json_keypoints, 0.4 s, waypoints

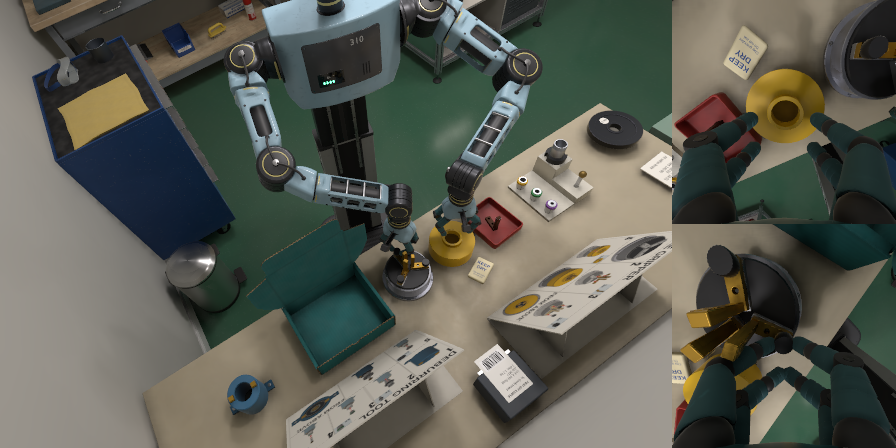R 453 17 99, 0 0 -100, -74 -67 0, 14, tips 18 -15 130, 19 15 130, -19 6 128, -19 -6 128. L 463 179 128, 0 0 -100, -24 -97 0, 53, tips 19 35 131, 19 -35 131, -19 -34 131, -19 35 131. Base. Camera 997 -176 1138, -55 3 -84, 27 95 -15
{"right": {"points": [452.5, 16.9, 219.0, 465.3, 28.3, 98.9, 439.9, 5.3, 99.0], "thumb": [18.4, -15.5, 129.8], "index": [18.6, 15.0, 130.3], "middle": [-18.6, 5.5, 128.3], "ring": [-18.6, -5.5, 128.3]}, "left": {"points": [462.9, 178.6, 248.2, 454.0, 143.2, 128.2, 471.9, 214.3, 128.2], "thumb": [18.8, 34.7, 130.8], "index": [18.6, -34.8, 131.0], "middle": [-18.6, -34.5, 130.9], "ring": [-18.6, 34.7, 130.9]}, "base": [0.0, 0.0, 0.000]}

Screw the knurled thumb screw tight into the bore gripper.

{"right": {"points": [448.2, 10.6, 218.6, 456.1, 29.3, 98.5, 440.3, -8.5, 98.6], "thumb": [18.4, -18.9, 130.0], "index": [18.6, 18.4, 130.4], "middle": [-18.6, 8.9, 128.3], "ring": [-18.6, -9.0, 128.4]}, "left": {"points": [463.0, 178.0, 248.2, 454.9, 142.6, 128.0, 472.3, 214.2, 128.4], "thumb": [18.8, 34.6, 130.5], "middle": [-18.6, -34.8, 130.9], "ring": [-18.6, 34.0, 131.7]}, "base": [-0.1, -0.2, -0.001]}
